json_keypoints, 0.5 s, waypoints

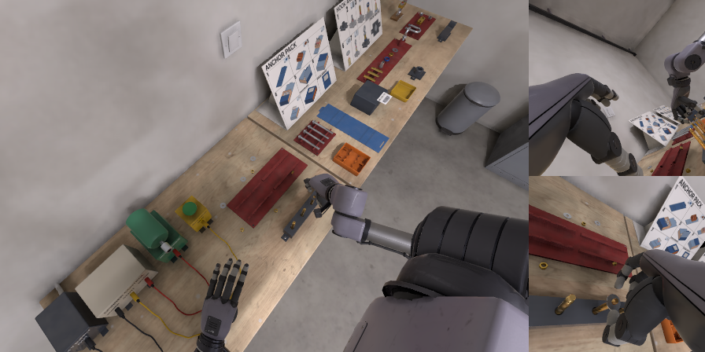R 255 -405 897, -4 -2 -100, 87 -50 -2, 20, tips 15 22 108, 23 71 110, 5 44 74, -11 40 66, -27 38 59. L 275 -42 994, 31 -85 -43, -15 40 -91, 96, tips 15 12 123, 26 -105 124, 5 -106 125, -16 -106 122, -40 -102 103. Base. Head -52 63. Camera 199 -49 1669, 28 -36 -89, -78 -62 0
{"right": {"points": [259.2, -403.2, 1016.6, 237.5, -395.5, 897.2, 272.2, -415.3, 896.3], "thumb": [15.4, 22.3, 108.5], "index": [23.1, 70.7, 109.6], "middle": [5.0, 43.8, 74.0], "ring": [-11.3, 40.2, 65.7], "little": [-27.1, 37.8, 59.4]}, "left": {"points": [237.7, 60.4, 1045.2, 266.6, -18.4, 941.6, 283.7, -64.7, 1046.6], "thumb": [15.0, 12.0, 123.1], "index": [25.9, -105.4, 124.4], "middle": [5.0, -106.2, 125.3], "ring": [-16.1, -106.3, 121.7], "little": [-39.7, -102.0, 103.2]}, "base": [0.0, 0.0, 0.000], "head": [-0.900, 1.099]}

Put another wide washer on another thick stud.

{"right": {"points": [259.1, -403.2, 1032.0, 237.4, -395.5, 912.6, 272.1, -415.3, 911.7], "thumb": [15.3, 22.5, 108.5], "index": [23.3, 70.9, 109.4], "middle": [5.0, 43.7, 74.2], "ring": [-11.5, 39.7, 65.2], "little": [-27.2, 38.0, 59.2]}, "left": {"points": [237.6, 60.3, 1045.2, 266.6, -18.5, 941.6, 283.7, -64.8, 1046.6], "thumb": [15.0, 11.9, 123.1]}, "base": [0.0, 0.1, 0.000]}
